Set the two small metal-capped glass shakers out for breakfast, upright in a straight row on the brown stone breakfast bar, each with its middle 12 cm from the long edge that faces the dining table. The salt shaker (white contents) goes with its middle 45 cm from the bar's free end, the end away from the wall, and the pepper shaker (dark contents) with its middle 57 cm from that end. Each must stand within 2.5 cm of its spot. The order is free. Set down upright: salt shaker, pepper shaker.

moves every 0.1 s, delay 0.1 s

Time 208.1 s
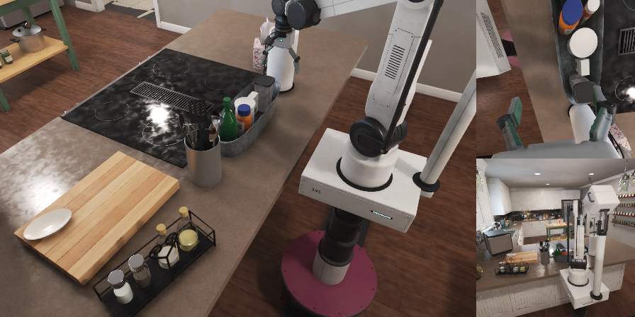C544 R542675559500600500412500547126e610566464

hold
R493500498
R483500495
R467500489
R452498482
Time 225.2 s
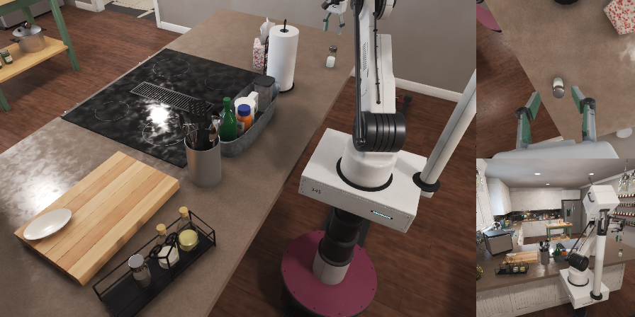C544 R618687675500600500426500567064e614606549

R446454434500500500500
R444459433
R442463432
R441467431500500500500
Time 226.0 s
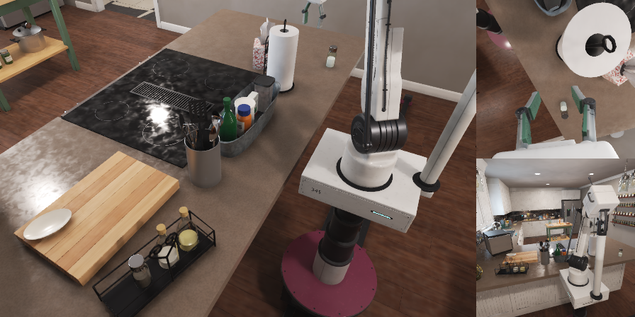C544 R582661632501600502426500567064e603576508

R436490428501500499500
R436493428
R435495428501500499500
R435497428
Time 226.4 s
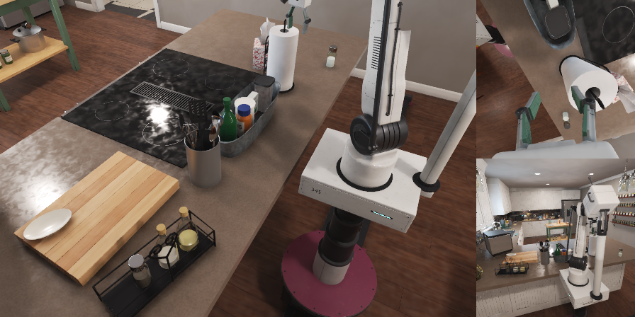C544 R561657609503600503426500567065e602570490

R435498428501500499500
R435500428501500499500
R436500428501500499500
R436500427501500499500
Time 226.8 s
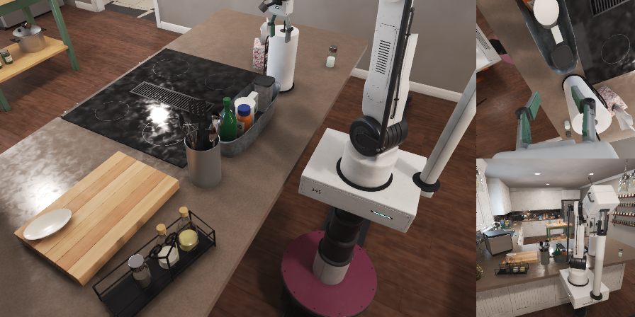C544 R538657583505600505426500567065e603567475

R438500426501500499500
R439499425501500499500
R440499423501500499500
R442498422501500499500
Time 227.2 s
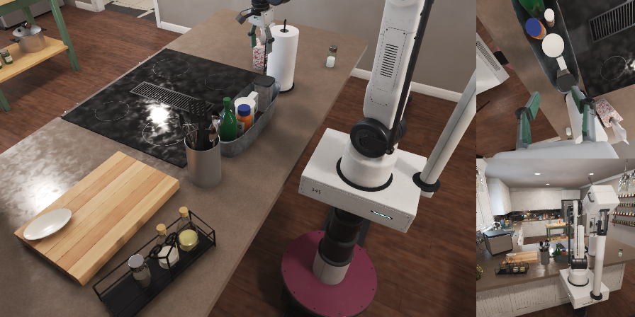C544 R518656560507599508426500567065e604566469

R444497420501500499500
R446496419501500499500
R448496417
R450495416500500499500
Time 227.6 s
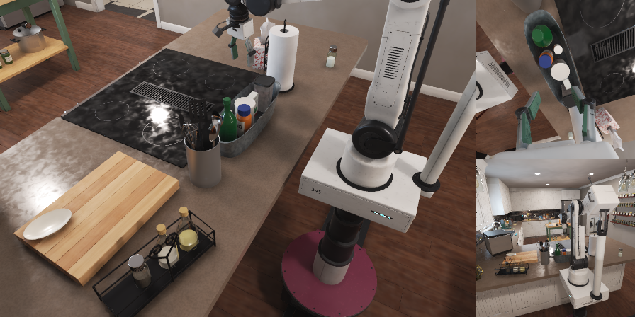C544 R503656537509599510426500567065e604566467

R451495415500500499500
R451495415
R451496415500500499500
R451498415
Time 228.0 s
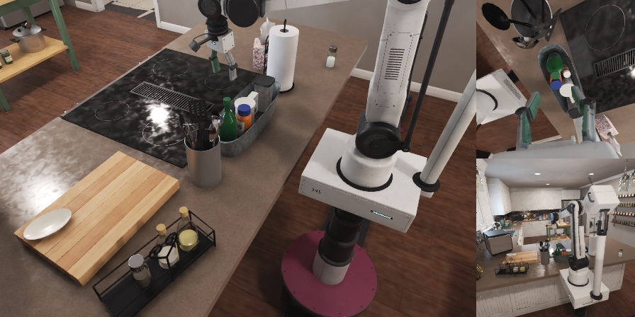C544 R487654511510599511426500567065e600567466

R448500416500499500500
R446501417500500500500
R444503419500500500500
R442505420500500499500
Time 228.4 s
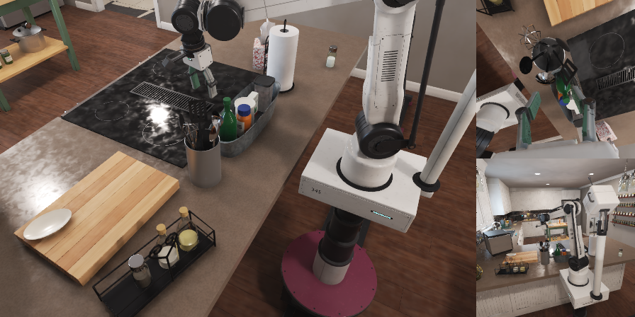C544 R469654481511599512426500567065e586569464

R441508421
R441510421
R441513421
R442515421
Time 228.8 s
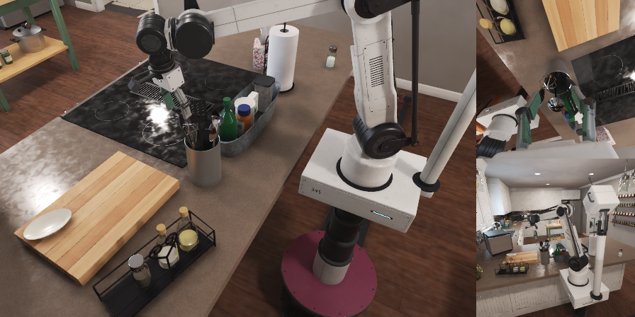C544 R453655459512598513426500567065e572573460

R444519420
R448522419
R453527417
R459532416500500500500
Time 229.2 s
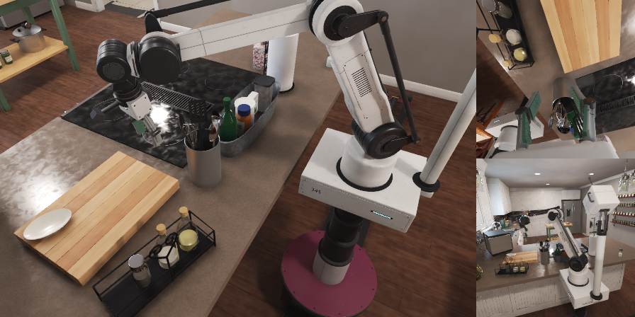C544 R434661431512598513426500567065e549587448

R467537415
R476542415
R488547415
R498551417
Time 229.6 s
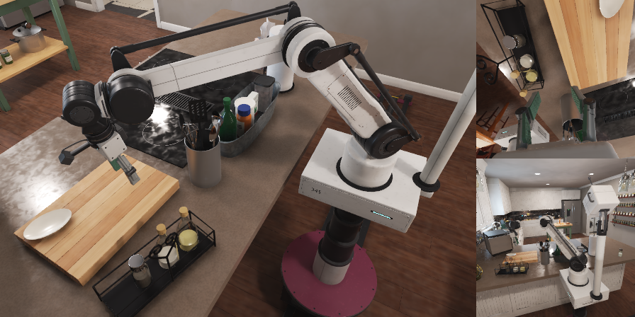C544 R424673404513598514426500567065e535601435

R507554421
R513555427
R516553438
R516547450
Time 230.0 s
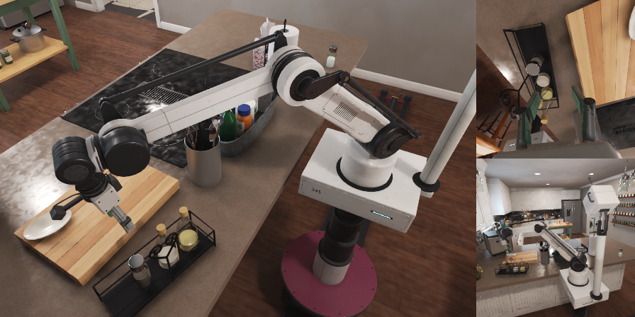C544 R426690379512598514426500567065e532610424

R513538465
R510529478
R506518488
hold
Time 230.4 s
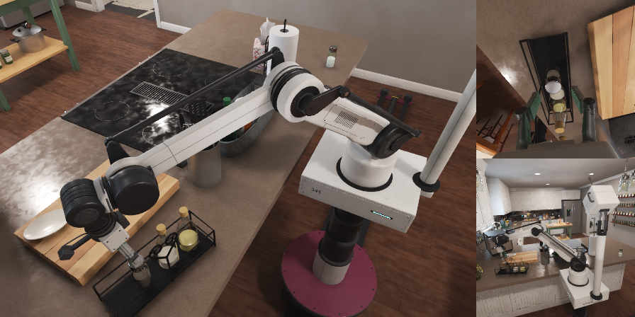C544 R430701368512598513426500567065e532613419

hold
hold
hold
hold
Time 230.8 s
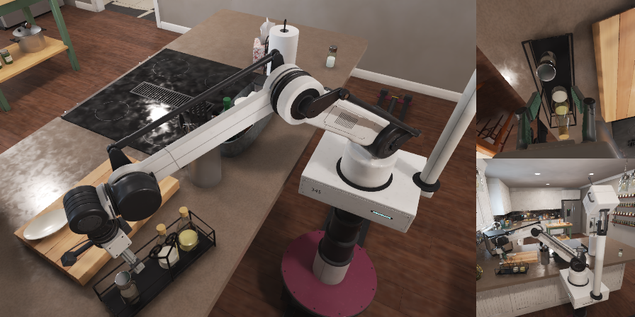C544 R430704366512598513426500567065e531613419

hold
R498501493
R496503485
R496510481
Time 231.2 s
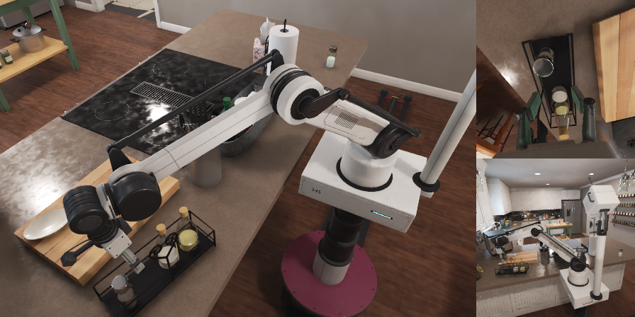C544 R430704366512598513426500567065e531615418

R496517483
R498524489
R499528494
R499525497
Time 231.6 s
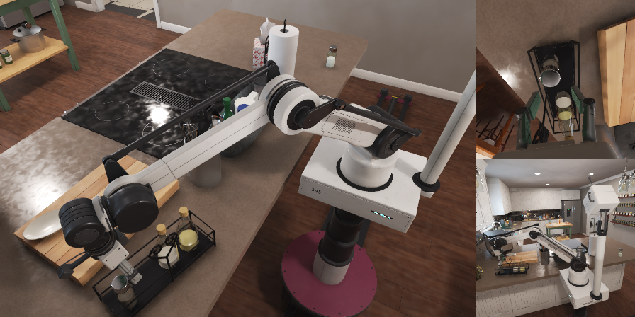C544 R429709361512598513426500567065e529620415

R500520499
R500512500
hold
hold
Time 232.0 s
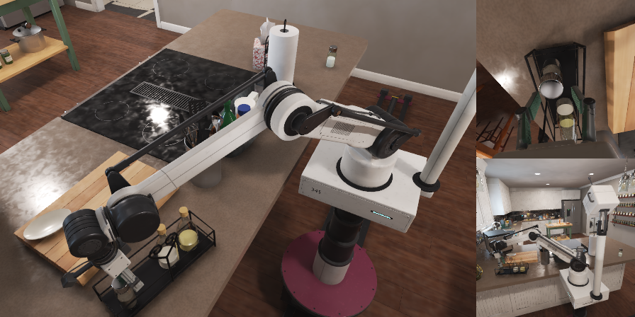C544 R429715360512598513426500567065e528622414

hold
hold
R497500494
R494500488
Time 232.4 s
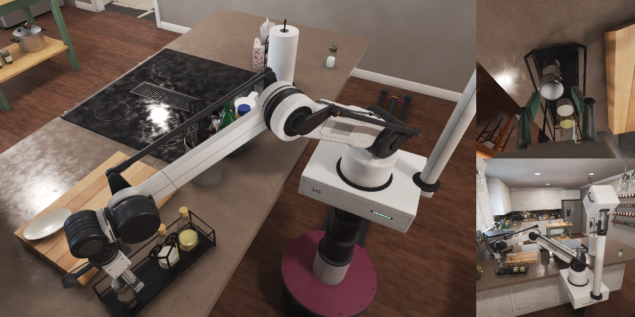C544 R429716360512598513426500567065e528622414

R492501485
R493500486
R496500491
hold
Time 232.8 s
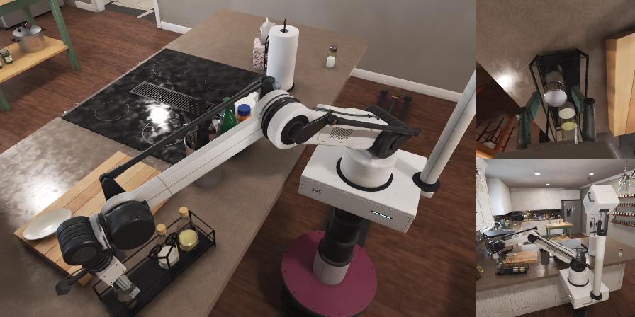C544 R427716356512598513426500567065e526627412

hold
hold
R500500500500500500460
hold
hold
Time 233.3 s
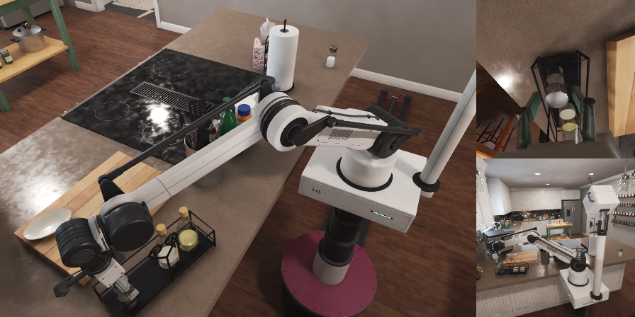C544 R427716355512598513426500567060e526628411

hold
hold
hold
R500499500
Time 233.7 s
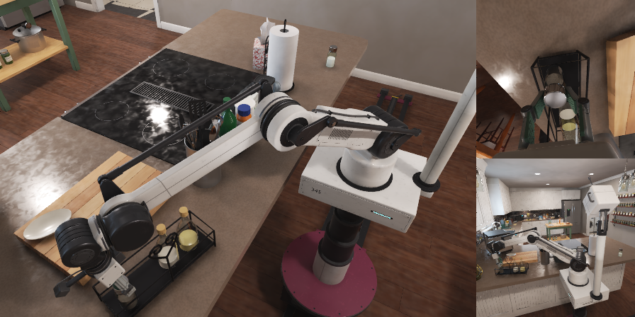C544 R427716355512598513426500567039e526628411

R500490500
R500479500
R500463500
R500450500
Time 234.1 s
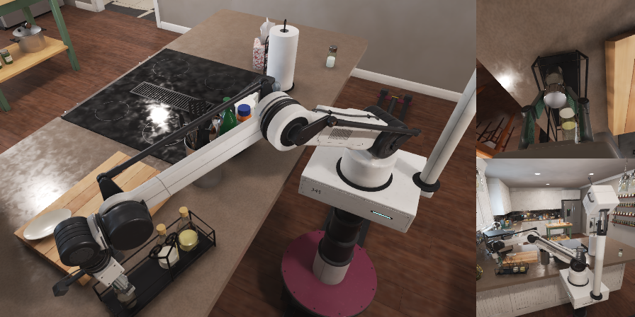C544 R426713355512598513426500567038e526627412

R500441502
R502436505
R506436514
R510439523
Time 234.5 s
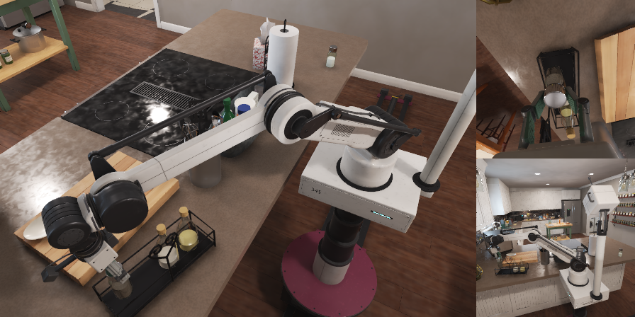C544 R426696355512598513426500567038e528622413

R513446531
R514454535
R513465532
R510475526500500500500
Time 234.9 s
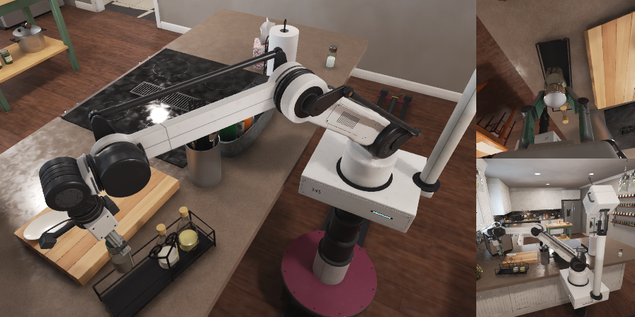C544 R430678364512598513426500567038e534610419

R507485516
hold
hold
hold
